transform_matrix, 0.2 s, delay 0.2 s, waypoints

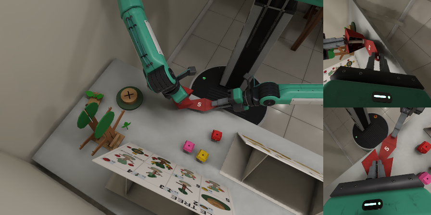R 459 -239 106, -40 30 -86, 60 80 0, 5. L 418 -101 38, 23 -78 -58, -17 56 -81, 15. Base. Camera 918 -153 888, -42 -16 -89, -37 93 1
right matrix: -0.692 0.600 -0.401 0.459 0.518 0.800 0.302 -0.239 0.502 0.001 -0.865 0.106; gripper: 0.005
left matrix: -0.959 -0.166 0.230 0.418 -0.283 0.559 -0.779 -0.101 0.001 -0.813 -0.583 0.038; gripper: 0.015
base: 0.000 0.000 0.000

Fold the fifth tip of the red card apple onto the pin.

right matrix: -0.695 0.596 -0.402 0.459 0.516 0.803 0.299 -0.239 0.501 0.001 -0.865 0.089; gripper: 0.000
left matrix: -0.953 -0.176 0.246 0.427 -0.303 0.541 -0.784 -0.124 0.005 -0.822 -0.569 0.082
base: 0.000 0.000 -0.001
